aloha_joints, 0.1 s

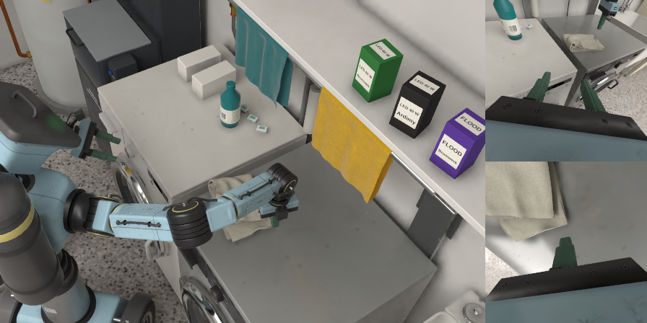R joints 28 128 -54 86 125 -76 -64, 177 -696 64, -1 0 -100, 49 -87 0, 0. L joints 72 6 -60 129 -125 70 31, 270 -170 147, 17 -88 -45, -99 -15 -7, 58. Torso joints 115. Camera -727 -746 1422, 63 11 -77, 21 -98 3
[1.263, 0.101, -1.053, 2.250, -2.175, 1.225, 0.538, 0.53, 0.494, 2.228, -0.940, 1.498, 2.175, -1.328, -1.112, 0.00, 0.115]

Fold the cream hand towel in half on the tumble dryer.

[1.263, 0.101, -1.053, 2.250, -2.175, 1.225, 0.538, 0.53, 0.549, 2.289, -0.993, 1.635, 2.168, -1.280, -1.071, 0.00, 0.115]
